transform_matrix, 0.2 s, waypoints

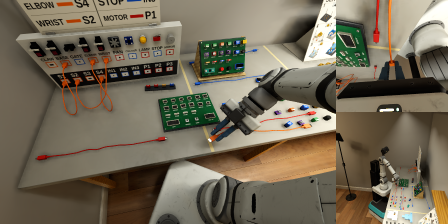R 234 89 65, -51 42 -75, -64 -77 0, 15. Base. Head 21 56. Camera -10 176 498, 52 20 -83, 36 -93 0
matrix: 0.576 -0.642 -0.506 0.234 -0.483 -0.766 0.424 0.089 -0.660 0.000 -0.751 0.065; gripper: 0.015
base: 0.000 0.000 0.000
head: 0.365 0.976

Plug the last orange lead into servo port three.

matrix: 0.536 -0.702 -0.468 0.249 -0.533 -0.712 0.457 0.068 -0.654 0.005 -0.756 0.117; gripper: 0.000
head: 0.364 0.976
